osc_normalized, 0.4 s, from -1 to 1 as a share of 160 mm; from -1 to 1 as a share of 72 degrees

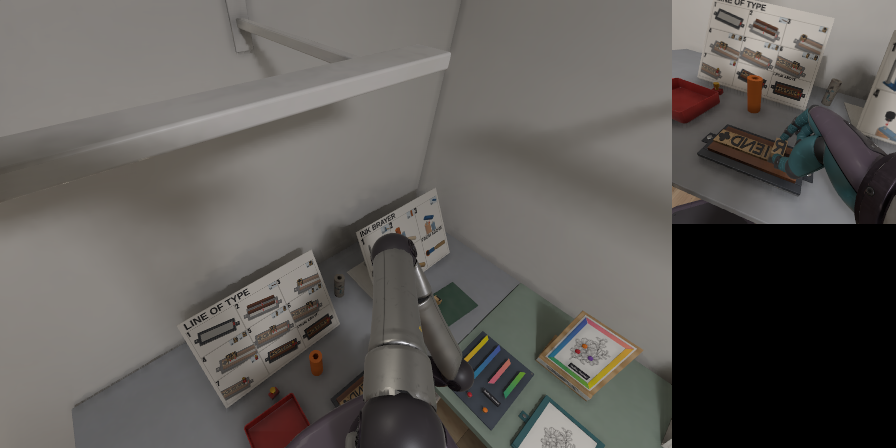R 259 -136 60, 10 50 -86, 95 20 22, 12, tips 15 28 124, 15 65 125, 7 45 63, -10 43 56, -22 42 51. Base. Camera 16 116 975, 65 -32 -69, -44 -90 0

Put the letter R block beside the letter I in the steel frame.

[0.001, -0.002, -0.032, -0.022, 0.004, -0.007, 1.00, 0.000, 0.000, 0.000, 0.000, 0.000, 0.000, 0.000, 0.000, 0.000, 0.000, 0.000, 0.000, 0.000, 0.000, 0.000, 0.000, 0.000, 0.000]
